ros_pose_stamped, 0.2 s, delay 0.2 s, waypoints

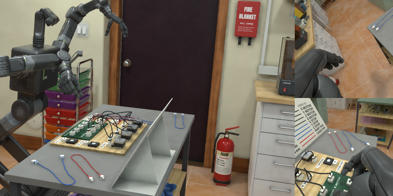R 447 -409 1042, 61 -3 -79, 5 -100 8, 17, tips 15 24 124, 15 70 126, 6 43 72, -10 41 63, -21 40 57. L 403 266 1263, 0 0 -100, -100 0 0, 96, tips 15 12 123, 21 -106 124, 4 -106 125, -13 -107 122, -28 -104 102. Base. Camera 1127 -2059 1498, -20 95 -25, 97 22 5
right_pose: {position: {x: 0.4472, y: -0.4092, z: 1.0417}, orientation: {x: 0.946, y: 0.035, z: 0.320, w: 0.030}}
right_gripper: {position: 0.0172}
right_thumb: {thumb_x: 0.0151, thumb_y: 0.0243, thumb_z: 0.1242}
right_index: {index_x: 0.0153, index_y: 0.0700, index_z: 0.1256}
right_middle: {middle_x: 0.0061, middle_y: 0.0430, middle_z: 0.0724}
right_ring: {ring_x: -0.0097, ring_y: 0.0405, ring_z: 0.0635}
right_little: {little_x: -0.0214, little_y: 0.0397, little_z: 0.0567}
left_pose: {position: {x: 0.4032, y: 0.2661, z: 1.2626}, orientation: {x: -0.707, y: 0.707, z: -0.001, w: 0.000}}
left_gripper: {position: 0.0960}
left_thumb: {thumb_x: 0.0150, thumb_y: 0.0120, thumb_z: 0.1231}
left_index: {index_x: 0.0211, index_y: -0.1057, index_z: 0.1242}
left_middle: {middle_x: 0.0040, middle_y: -0.1062, middle_z: 0.1253}
left_ring: {ring_x: -0.0125, ring_y: -0.1069, ring_z: 0.1215}
left_little: {little_x: -0.0281, little_y: -0.1044, little_z: 0.1022}
base: {forward: 0.0000, left: 0.0000, turn_left: 0.000}

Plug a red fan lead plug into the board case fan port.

right_pose: {position: {x: 0.5012, y: -0.3931, z: 1.0824}, orientation: {x: 0.897, y: 0.411, z: 0.144, w: 0.075}}
right_gripper: {position: 0.0174}
right_thumb: {thumb_x: 0.0153, thumb_y: 0.0244, thumb_z: 0.1242}
right_index: {index_x: 0.0151, index_y: 0.0701, index_z: 0.1248}
right_middle: {middle_x: 0.0061, middle_y: 0.0440, middle_z: 0.0744}
right_ring: {ring_x: -0.0097, ring_y: 0.0405, ring_z: 0.0655}
right_little: {little_x: -0.0216, little_y: 0.0394, little_z: 0.0595}
left_pose: {position: {x: 0.4039, y: 0.2663, z: 1.2620}, orientation: {x: -0.708, y: 0.707, z: 0.000, w: -0.001}}
base: {forward: 0.0000, left: 0.0002, turn_left: -0.001}
